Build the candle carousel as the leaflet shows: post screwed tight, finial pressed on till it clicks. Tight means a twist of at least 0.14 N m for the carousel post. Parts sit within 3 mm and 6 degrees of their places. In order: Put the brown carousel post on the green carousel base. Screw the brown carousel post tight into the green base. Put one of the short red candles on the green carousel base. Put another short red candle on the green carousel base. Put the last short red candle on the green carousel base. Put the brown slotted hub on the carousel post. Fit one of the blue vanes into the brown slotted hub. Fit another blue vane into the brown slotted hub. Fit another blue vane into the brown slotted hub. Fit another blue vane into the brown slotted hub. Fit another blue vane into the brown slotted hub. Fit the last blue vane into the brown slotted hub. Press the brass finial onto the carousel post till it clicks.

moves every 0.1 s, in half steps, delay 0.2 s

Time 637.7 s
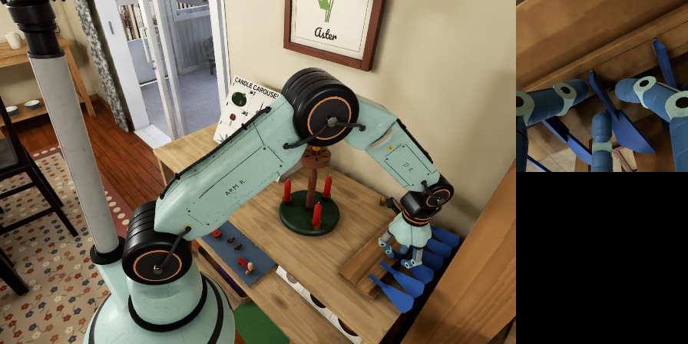C539 R589674375503600503597498474027t500479646i518511647m482511646e521556361

Rt500505500i495497499m504498500
Ri495497500
Rt500505500m504498500
Rt500505500i496497500m504497500
Rt500505500i495497500m505498500
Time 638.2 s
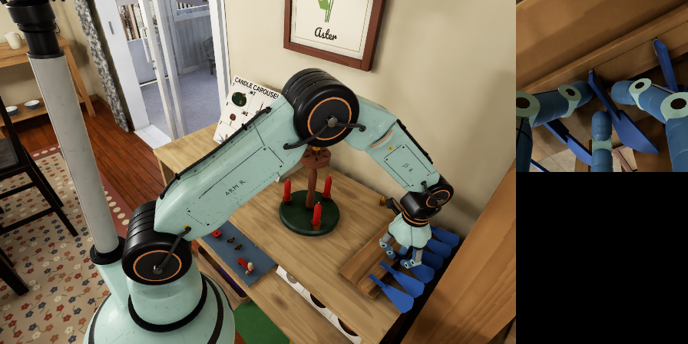C539 R589674374503600503597498474018t500484646i514508647m484509647e521556361

Rt500505500i495497500m505498500
Rt500505500i495497500m505498500
Rt500501500i499500500m505497500
Rt500499500m505497500
Rm506497500
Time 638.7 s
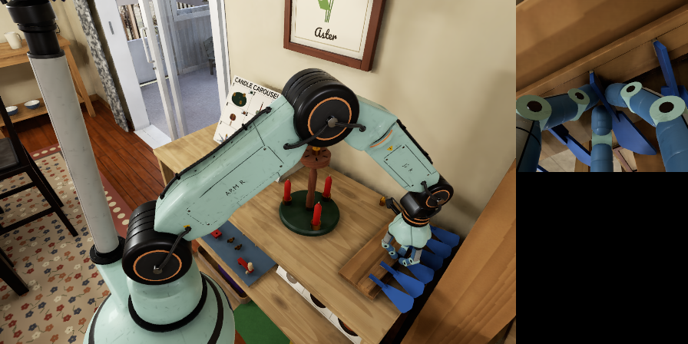C539 R589674375503600503597498474007t500489647i510506648m489506647e521556361

Rt500501500i497498499m505498499
Rt500511495i485491491m514493491
Rt500521488i473485480m524487480
Rt500526482i466481470m531484470
Rt500524483m530484472
